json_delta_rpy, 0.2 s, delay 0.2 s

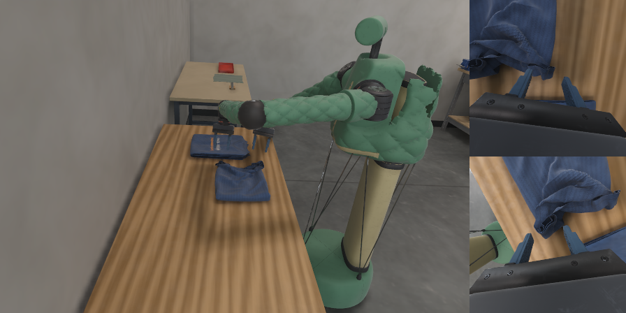R 546 50 128, 10 37 -92, 99 -5 9, 60. L 751 85 130, 1 37 -93, 100 -2 0, 60. Base. Camera 523 1622 910, 9 -88 -47, -99 -13 6

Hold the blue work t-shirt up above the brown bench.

{"right": {"position": {"x": -3.2, "y": 21.8, "z": 5.4}, "rotation": {"roll": -2.0, "pitch": 0.9, "yaw": -6.6}}, "left": {"position": {"x": -4.1, "y": 21.8, "z": 4.6}, "rotation": {"roll": -2.1, "pitch": 0.2, "yaw": -6.8}}}
